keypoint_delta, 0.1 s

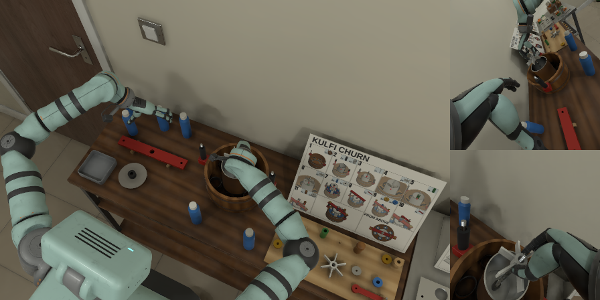R -4 1144 640, -24 96 12, 42 0 91, 11, tips 13 22 104, 13 53 105, 5 38 53. L -278 1058 724, 0 100 0, -100 0 -5, 81, tips 13 26 94, 18 -105 94, 4 -105 95. Base. Camera 1352, -3 86 50, 100 4 0

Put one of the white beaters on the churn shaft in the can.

R501525500504499510494499491t501511497i502489497m500500501 L500500500501500500501500500t500500500i500500500m500500500
